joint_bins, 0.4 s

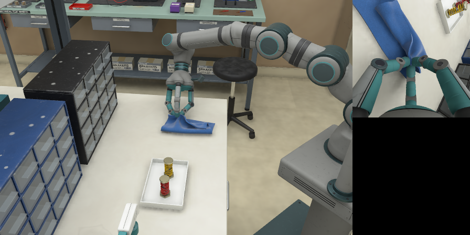R joints -18 53 11 44 39 94 -62, 585 313 41, -49 50 -71, 37 86 34, 3, tips 0 -12 176, 9 5 176, -10 5 175. Camera -307 1006 818, 65 -50 -57, -61 -79 -1

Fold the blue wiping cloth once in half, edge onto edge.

129 130 128 126 130 130 126 0 128 128 128 127 128 128 128 127 128
